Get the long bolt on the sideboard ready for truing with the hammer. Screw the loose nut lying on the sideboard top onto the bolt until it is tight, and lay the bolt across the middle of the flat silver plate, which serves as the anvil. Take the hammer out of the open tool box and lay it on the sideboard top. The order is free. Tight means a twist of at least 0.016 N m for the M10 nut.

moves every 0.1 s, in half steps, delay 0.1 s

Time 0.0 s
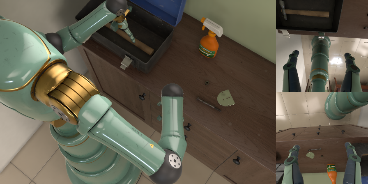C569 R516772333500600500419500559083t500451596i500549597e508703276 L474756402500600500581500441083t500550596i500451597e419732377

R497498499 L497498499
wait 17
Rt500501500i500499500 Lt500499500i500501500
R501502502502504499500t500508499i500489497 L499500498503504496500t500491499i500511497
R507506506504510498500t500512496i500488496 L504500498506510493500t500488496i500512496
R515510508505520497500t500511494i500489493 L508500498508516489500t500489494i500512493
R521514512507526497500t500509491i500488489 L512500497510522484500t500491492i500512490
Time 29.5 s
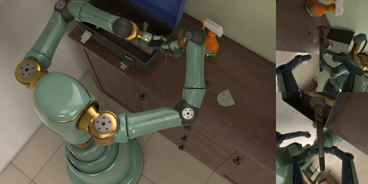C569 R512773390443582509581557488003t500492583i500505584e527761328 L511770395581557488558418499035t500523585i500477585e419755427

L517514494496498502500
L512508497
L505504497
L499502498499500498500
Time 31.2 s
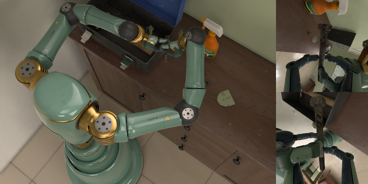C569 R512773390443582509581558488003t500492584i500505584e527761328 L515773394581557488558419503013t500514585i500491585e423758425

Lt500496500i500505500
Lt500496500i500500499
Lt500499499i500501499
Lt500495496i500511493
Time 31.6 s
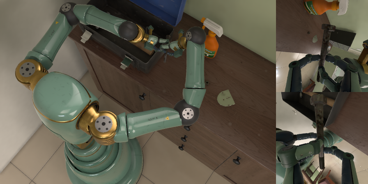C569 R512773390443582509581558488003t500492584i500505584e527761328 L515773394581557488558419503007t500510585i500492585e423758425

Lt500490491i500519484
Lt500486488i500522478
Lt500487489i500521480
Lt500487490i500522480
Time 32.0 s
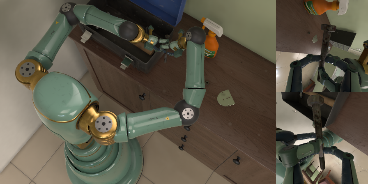C569 R512773390443582509581558489003t500491584i500505584e527761328 L515773394581557488558419503003t500508583i500495584e423758425

Lt500487491
Rt500513490
hold
hold
Rt500507496i500488492
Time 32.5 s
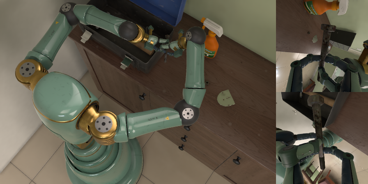C569 R512773390443582509581557488003t500491584i500505584e527761328 L515773394581557488558419503003t500508583i500495585e423758425

Rt500500501i500499500
Rt500498500i500502500
Rt500496500i500504500
Rt500490499i500512500
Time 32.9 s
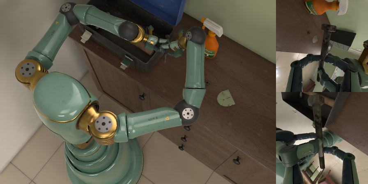C569 R512773390443582509581557488007t500489585i500507584e527761328 L515773394581557488558419503003t500508583i500495585e423758425

Rt500487499i500515500
Rt500493500i500511500
Ri500505500
Rt500502500
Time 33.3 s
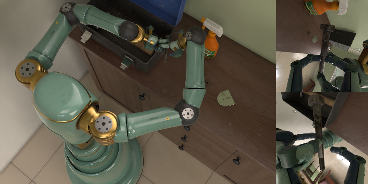C569 R512773390443582509581557488031t500478584i500520585e527761328 L515773394581557488558419503003t500508583i500495585e423758425

Li500522478
hold
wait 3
R499492498
R505484497
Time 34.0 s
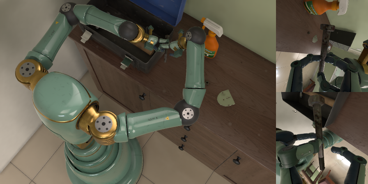C569 R512773390443582509581557488029t500480584i500520585e527761328 L515773394581557488558419503003t500508583i500495585e423758425

R512480497500498500500
R520482495501494497500
R524490495502488495500
R527502496506482493500e497486512
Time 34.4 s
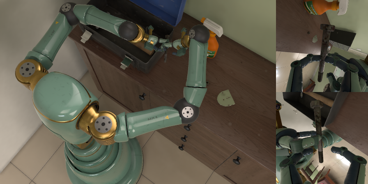C569 R516770390444582508582557490029t500480584i500520585e527759329 L515773394581557488558419503003t500508583i500495585e423758425

R529516495507476492500e498484510
R529528495508470489500e498482510
R529538495509466487500e497490508 L497498499498498501500
R529542495509466487500e497496508 L497498499494494501500
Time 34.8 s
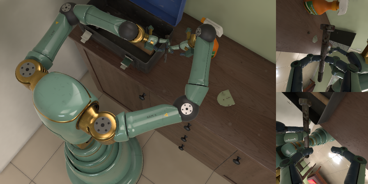C569 R523773389448585502585552508029t500480584i500520585e527756330 L515773394581557488558419503003t500508583i500495585e423758425

R529542495509466487500e497508512 L497498499487492501500
R527540496509466487500e497512512 L496498500484490503500
R527542496509466487500 L496498500481486502500
R527542496509466487500 L497496499479484503500
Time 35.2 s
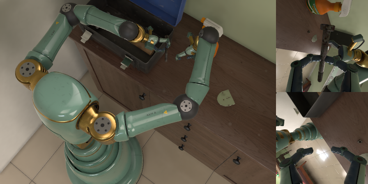C569 R530783388456590496584542533029t500480584i500520585e526757331 L515773394581558487559420513003t500508583i500495585e423759425

R526542494507466488500 L498498501478482504500
R527540496507466488500 L498498501475482503500
R527540496509464487500 L496498500475482503500t500487492i500522477
R529540495510464489500 L496498500477482502500
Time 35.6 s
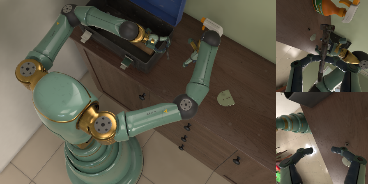C569 R537793387466594492576532557029t500480584i500520585e526760332 L515773395581558488558426534003t500508583i500495585e424760425

R528540494510466489500 L497498499479484503500
R526540494509466487500 L497498499481488502500
R528538494509466487500 L497498499486490502500
R529536495509466487500 L496498500490492502500
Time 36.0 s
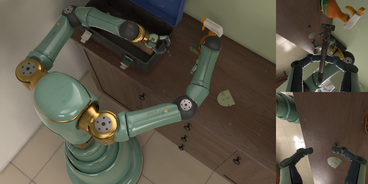C569 R544802386478597491560521577029t500480584i500520585e526763332 L515773395581557488554434552003t500509584i500495584e424762425

R527534496509466487500 L497498499494496501500
R526532494509466487500
R526530494510466489500
R528530494508466489500 L496498500
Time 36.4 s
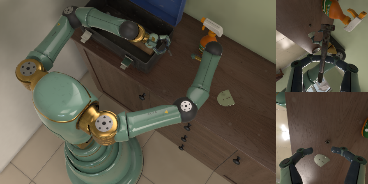C569 R551810385489599494540510591029t500480584i500520585e526766331 L515773395581558488553438557003t500509584i500495584e424763425

R526534494507470488500
R520540495506474490500
R514544496506482493500
R508544498505488496500
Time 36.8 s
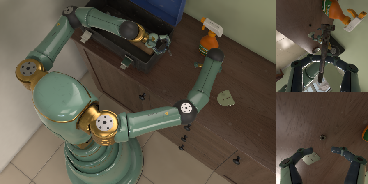C569 R557818385498600498518502598029t500480584i500520585e526769330 L515773395581558488553438557003t500509584i500495584e424763425

R502538499503494496500
R497528499
R497516499
R497506499
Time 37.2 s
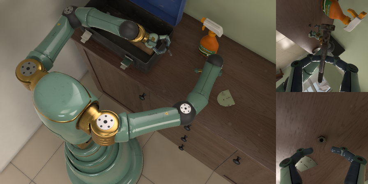C569 R559827384500600500513500599029t500480584i500520585e526773331 L515773395581558488553438557003t500509584i500495584e424763425

hold
R495496498
hold
hold
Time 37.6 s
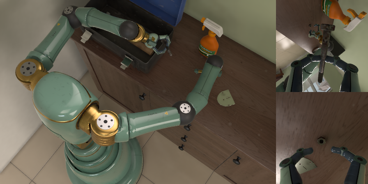C569 R559828384500600500513500599029t500480584i500520585e525774331 L515773395581558488553438557003t500509584i500495584e424763425

R495508498500498500500
R495518498500496500500
R493524499
R493526499500498500500
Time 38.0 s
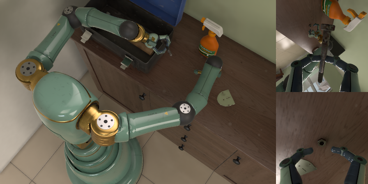C569 R559830384500600500511500599029t500480584i500520585e525775331 L515773395581558488553438557003t500509584i500495584e424763425

R495520498
R496510497
R497502499
hold
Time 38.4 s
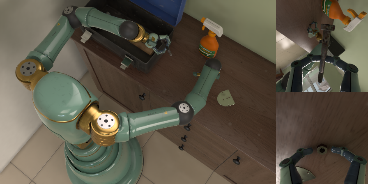C569 R558835384500600500511500599029t500480584i500520585e524777332 L515773395581558488553438557003t500509584i500495584e424763425

hold
Rt500505500i500495500
hold
Ri500495500
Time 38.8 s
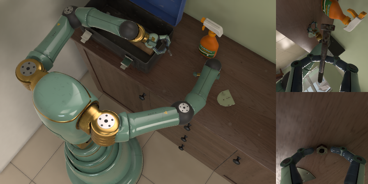C569 R558835384500600500511500599025t500482584i500518585e524777333 L515773395581558488553438557003t500509584i500495584e424763425

Rt500502500i500495500
Ri500495500
Rt500502500i500495500
Rt500503500i500495500
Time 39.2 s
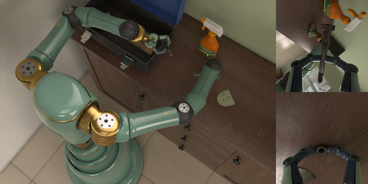C569 R558835384500600500511500599016t500485584i500512585e524777333 L515773395581558488553438557003t500509584i500495584e424763425

Rt500502500i500499500
Rt500501499i500496498
Rt500504497i500492495
Rt500506496i500489493
hold
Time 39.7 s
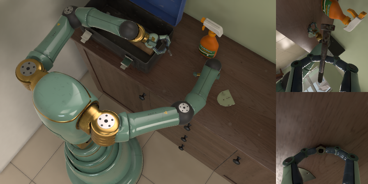C569 R558835384500600500511500599013t500486584i500510584e524777333 L515773395581558488553438557003t500509584i500495584e424763425

Rt500507497i500489494
hold
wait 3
R495496498
hold
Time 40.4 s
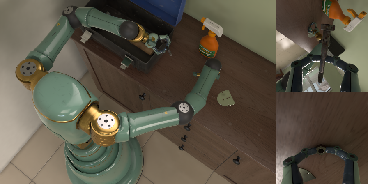C569 R558835384500600500511500599013t500487584i500510585e524777333 L515773395581558488553438557003t500509584i500495584e424763425

hold
hold
R497494499
R495488498
R490478498502496499500
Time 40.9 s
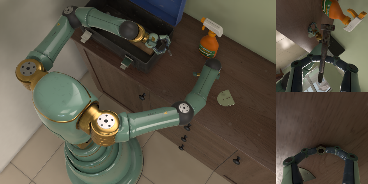C569 R558835384500600500511500599013t500487584i500510585e524777332 L515773395581558488553438557003t500509584i500495584e424763425

R483468497505494497500
R471456494511490495500
R459448493515484495500e514474449
R447442492519478493500
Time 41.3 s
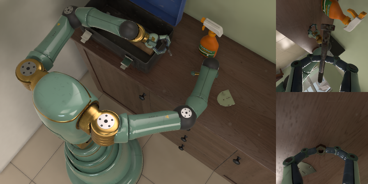C569 R555828384502600504506496600013t500487584i500510585e526774326 L515773395581558488553438557003t500509584i500495584e424763425

R440438491522476494500
R438434491523474493500
R437434492523474493500
R438436491523474492500
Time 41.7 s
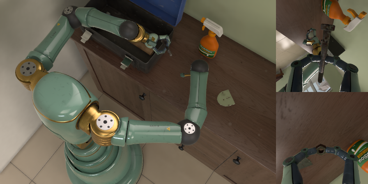C569 R543815382504598521488480597013t500487584i500510585e528768312 L515773395581558488553438557003t500509584i500495584e424763425

R443436491524474491500
R449438491525474493500
R457440489523472493500
R469440490523472493500
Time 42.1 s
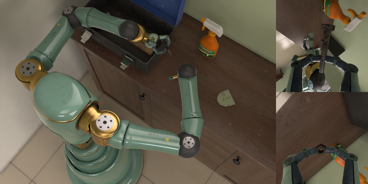C569 R532802381505592539467464588012t500487584i500510585e527765301 L515773395581558488553438557003t500509584i500495584e424763425

R478440491523474493500
R481440489523474492500
R485440487523474492500
R486442489525474493500
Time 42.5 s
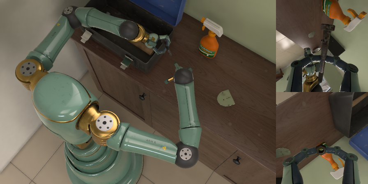C569 R526789379500584555449453572012t500487584i500510585e525762293 L515773395581558488553438557003t500509584i500495584e424763425

R486442489525474493500
R488442488523474493500
R486442489523474493500
R487442491523474492500
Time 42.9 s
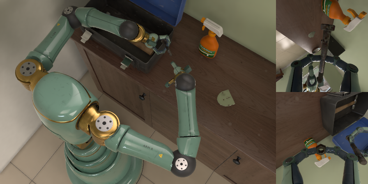C569 R524776377492572568434445550012t500487584i500510585e522760286 L515773395581558488553438557003t500509584i500495584e424763425

R487442491523474492500
R488446493523476493500
R487454495522478494500
R485468505517482494500
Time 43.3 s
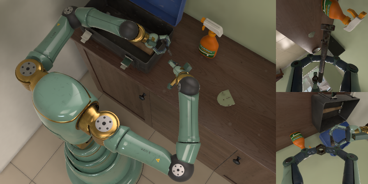C569 R521764375481560578423442526012t500487584i500510585e520759283 L515773395581558488553438557003t500509584i500495584e424763425

R484482514511486495500
R487496519507492497500
R489506523
R489510519
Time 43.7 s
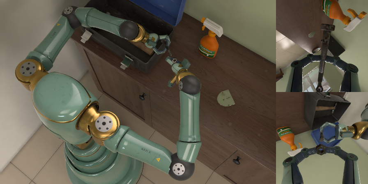C569 R519759378475553581419443512013t500487584i500510585e521759284 L515773395581558488553438557003t500509584i500495584e424763425

R493508512
hold
hold
hold
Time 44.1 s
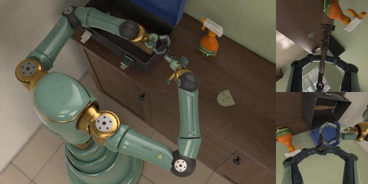C569 R518761381475553581419443512013t500486584i500510585e522760286 L515773395581558488553438557003t500509584i500495584e424763425

R496500500
hold
R496502502502500499500
R496502502
R495504504502502499500
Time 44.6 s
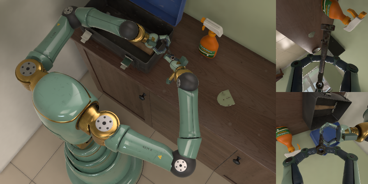C569 R518762381475553581419443512013t500486584i500510585e522760286 L515773395581558488553438557003t500509584i500495584e424763425

R494504507
R494504507
R494502505
hold
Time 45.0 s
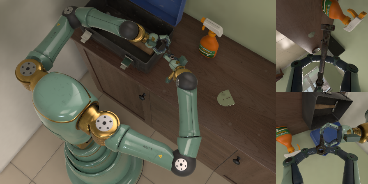C569 R517763382476552582419443512013t500486584i500510585e522760287 L515773395581558488553438557003t500509584i500495584e424763425

hold
R497498499
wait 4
R496498502
R496500502
R496500502
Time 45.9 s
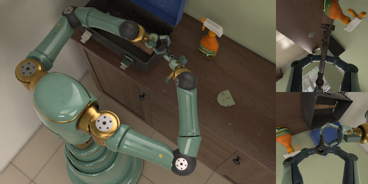C569 R517763383476552582419443512013t500486584i500510585e523760287 L515773395581558488553438557003t500509584i500495584e424763425

R495500503
R495500503
R496500502
R497500504
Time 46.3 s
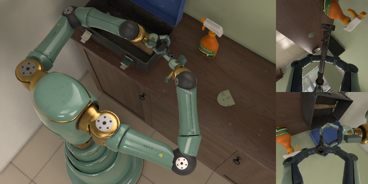C569 R517764383476552582419443512013t500486584i500510585e523760288 L515773395581558488553438557003t500509584i500495584e424763425

R495500504
hold
R495502503 L496496497
R495502504
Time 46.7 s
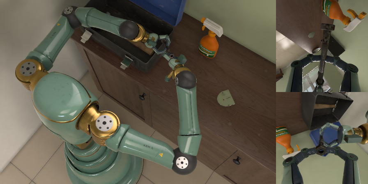C569 R517764384476552582419443512013t500486584i500510584e523760288 L515773395581558488553438557003t500509584i500495584e424763425

hold
R497498499 L497498499
hold
hold
hold
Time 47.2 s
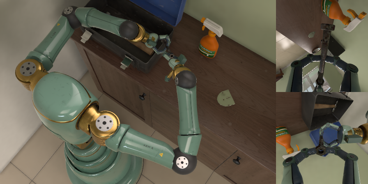C569 R517764384476552582419443512012t500487584i500510584e523760289 L515773395581558488553438557003t500509584i500495584e424763425

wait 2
R496498500489524534500
R496500500480546569500
R497500499477554582500
R497500499476554584500
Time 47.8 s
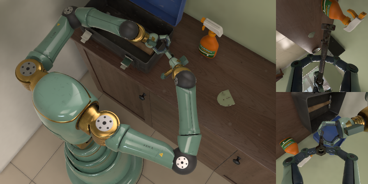C569 R517764384476552582446423534012t500487584i500510584e523760288 L515773395581558488553438557003t500509584i500495584e424763425

R496498500476554584500
R496498502476554584500
R496500502476554584500
R496500500476554584500
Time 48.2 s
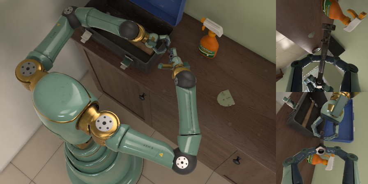C569 R517764384477552582519420557013t500486584i500510584e523760288 L515773395581558488553438557003t500509584i500495584e424763425

R496500500476554584500
R497500499476554584500
R497500499476554584500
R496498500476554584500
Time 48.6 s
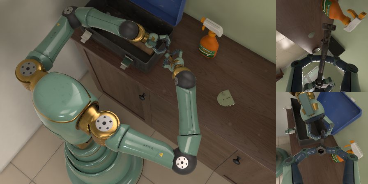C569 R517764384477552582581463547013t500486584i500510584e523760288 L515773395581558488553437557003t500509584i500495584e424763425

R496498500477554584500
R496498502477552584500
R496498502476552584500
R496498500476554584500
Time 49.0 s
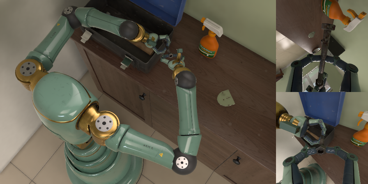C569 R517764384476552582596527510013t500486584i500510584e523760288 L515773395581558488553437557003t500509584i500495584e424763425

R496500500476554584500
R496498500476554584500
R496498500476554584500
R496498500477550577500e501492502 Le502502499
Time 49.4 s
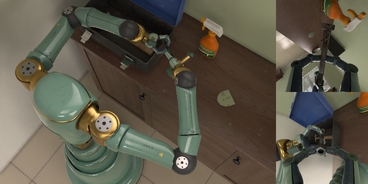C569 R517764384476552582556576467013t500486584i500510584e523760288 L515773395581558488553438557003t500509584i500495584e424763425

R496498502485530549500
R496498502495512518500
hold
hold
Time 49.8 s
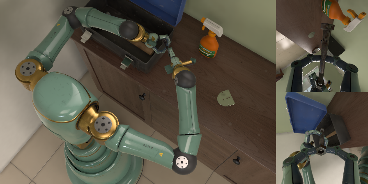C569 R517764384477553582523585452013t500486584i500510584e523759288 L515773395581558488553438557003t500509584i500495584e424763425

Rt500505497i500491495
Rt500502499i500497499
Rt500499500i500501500
Rt500497500i500503500
Rt500495500i500505500
Rt500494500i500508500
R497498499t500497500
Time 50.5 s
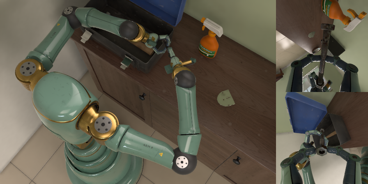C569 R517764384477552582524585453021t500482584i500514585e523759288 L515773395581558488553438557003t500509584i500495584e424763425

Ri500503500
R497498499502496495500t500501500
R497498499512476464500
R497498499520456431500
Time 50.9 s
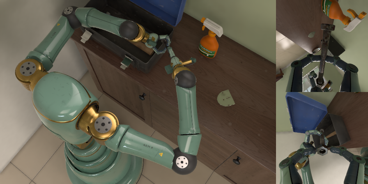C569 R517764384476552582530584455027t500481584i500519585e523759288 L515773395581558488553438557003t500509584i500495584e424763425

R496498500524446416500
R496498500524444411500
R497498499524444411500
R497498499525444413500
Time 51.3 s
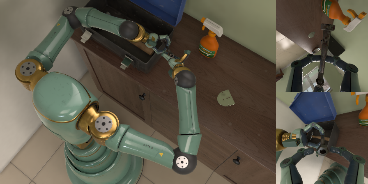C569 R517764384477553582586551492026t500481584i500518585e523759289 L515773395581558488553438557003t500509584i500495584e424763425

R496498500525444413500
R496498500525444413500
R497498499525444413500
R497498499524444411500
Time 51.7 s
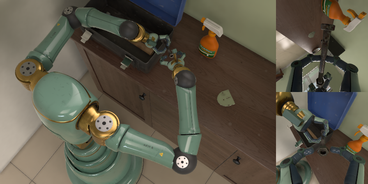C569 R517764384476552582592486536026t500481584i500518585e523760289 L515773395581558488553438557003t500509584i500495584e424763425

R495498498524444411500
R495498498525444413500 Lt500486489i500521477
R497498499525444413500
R497498499525444413500
